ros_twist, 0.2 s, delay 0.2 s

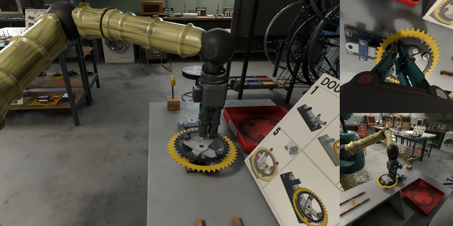R 582 -525 966, 0 0 -100, -82 -58 0, 8. Base. Camera 75 -714 1312, 74 47 -48, 53 -85 0

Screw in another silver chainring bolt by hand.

twist: {linear: {x: 0.000, y: 0.001, z: 0.047}, angular: {x: 0.00, y: 0.00, z: 0.08}}
gripper: {position: 0.025}
cmd_vel: {linear: {x: 0.000, y: 0.000}, angular: {z: 0.00}}
